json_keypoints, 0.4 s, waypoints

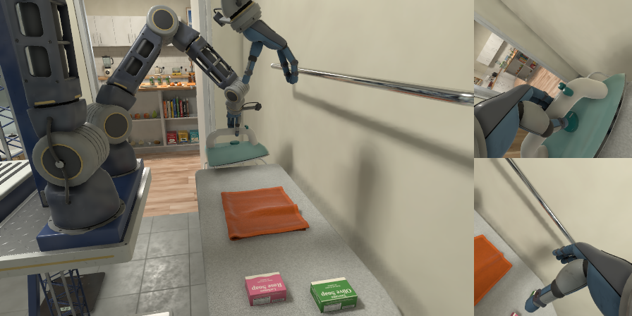R 628 -148 1296, 0 0 -100, 100 0 0, 81, tips 13 -10 103, 18 89 104, 3 90 105, -11 90 102. L 643 357 1033, -1 0 -100, -2 -100 0, 17, tips 13 -23 104, 17 -54 105, 3 -53 106, -10 -54 103. Camera 449 -755 1355, 16 92 -36, 98 -18 -1
{"right": {"points": [627.8, -148.3, 1416.4, 577.3, -148.3, 1296.5, 677.9, -148.4, 1296.3], "thumb": [12.5, -10.3, 103.3], "index": [17.8, 89.0, 104.3], "middle": [3.3, 89.6, 105.3], "ring": [-10.6, 89.9, 102.2]}, "left": {"points": [643.2, 357.2, 1153.1, 642.3, 338.4, 1033.1, 642.9, 375.6, 1033.0], "thumb": [13.3, -23.5, 104.1], "index": [17.3, -53.6, 105.2], "middle": [2.8, -53.1, 105.5], "ring": [-10.1, -54.0, 102.5]}}

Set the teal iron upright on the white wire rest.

{"right": {"points": [627.6, -148.1, 1416.3, 577.2, -148.1, 1296.4, 677.8, -148.2, 1296.3]}, "left": {"points": [642.8, 420.7, 1143.1, 642.2, 409.7, 1023.1, 642.5, 431.9, 1023.1], "thumb": [12.4, -50.5, 93.1], "index": [16.6, -38.2, 99.5], "middle": [3.4, -44.5, 101.9], "ring": [-9.7, -48.7, 100.7]}}
